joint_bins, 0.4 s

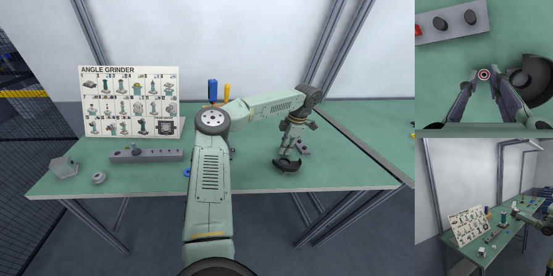R joints -14 103 90 75 77 93 29, 779 -249 25, 1 -1 -100, -100 0 -1, 24. Torso joints 621. Base. Head 9 39. Camera 241 13 482, 77 12 -63, 15 -99 0

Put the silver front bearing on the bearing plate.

127 133 124 125 124 134 131 0 128 128 128 128 128 128
